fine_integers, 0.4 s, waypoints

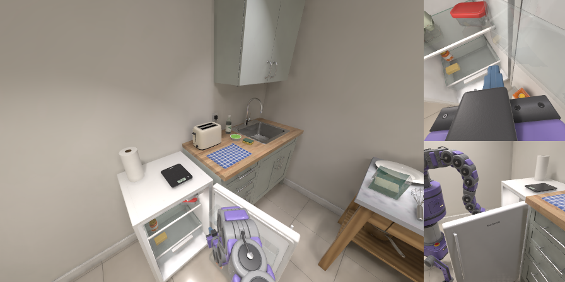R 619 161 108, 81 30 -50, 35 -94 0, 0. Base. Camera 65 144 1075, 88 1 -47, 2 -100 0
61940,16147,10843,-25441,-4568,-14617,0,0,0,0

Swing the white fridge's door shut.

61943,16146,10844,-25448,-4576,-14615,0,-714,-1468,-1
